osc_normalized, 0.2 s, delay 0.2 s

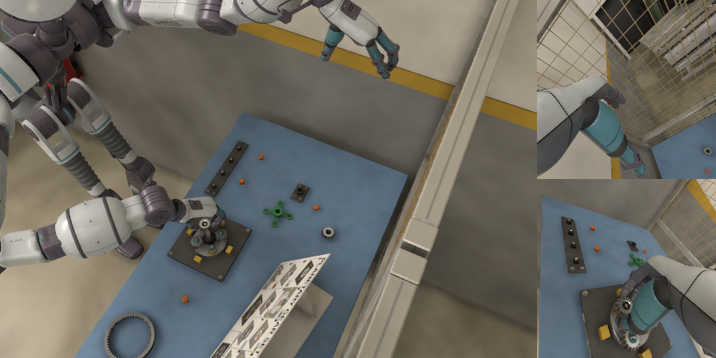R 667 -104 69, 0 1 -100, 59 81 1, 35, tips 22 28 153, 34 83 155, 9 83 154. L 952 189 669, 7 17 -98, -98 -15 -10, 119, tips 21 14 152, 30 -130 154, 6 -130 154. Camera 1253 -597 1458, -31 45 -84, 83 56 -1

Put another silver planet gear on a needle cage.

[0.002, 0.004, -0.027, 0.000, 0.000, 0.000, 0.67, 0.000, 0.000, 0.000, 0.000, 0.000, 0.000, 0.000, 0.000, 0.000, 0.000, 0.000, 0.000, 0.000, 0.000, 0.000, -1.00, 0.000, 0.000, 0.000, 0.000, 0.000, 0.000, 0.000, 0.000, 0.000]
